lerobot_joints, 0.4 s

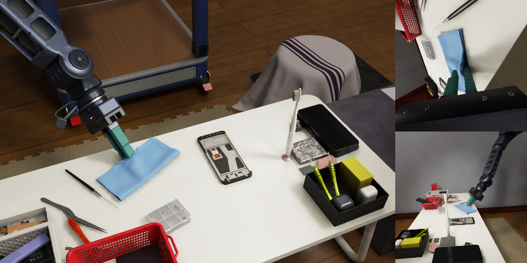R joints 54 106 42 88 -16 -17 12, 852 -181 24, 64 31 -71, -64 -31 -71, 15. Camera 1554 -300 716, -68 28 -67, 39 92 -1
{"j1.pos": 54.5, "j2.pos": 105.7, "j3.pos": 42.3, "j4.pos": 88.4, "j5.pos": -16.0, "j6.pos": -17.0, "j7.pos": 12.4, "grip.pos": 13}

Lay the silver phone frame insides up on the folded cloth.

{"j1.pos": 43.4, "j2.pos": 93.4, "j3.pos": 32.7, "j4.pos": 92.8, "j5.pos": 2.4, "j6.pos": -17.3, "j7.pos": 13.3, "grip.pos": 13}
